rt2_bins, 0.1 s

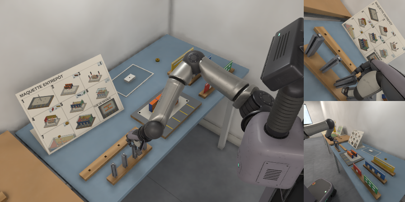R 510 -122 824, 0 0 -100, 85 -52 0, 21, tips 13 16 105, 13 62 105, 5 37 63, -9 33 55. Base. Camera 310 604 1809, 12 -71 -69, -99 -16 -1

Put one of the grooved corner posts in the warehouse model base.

0 128 128 128 128 128 128 212 128 130 128 128 126 128 128 128 128 128 128 128 128 128 128
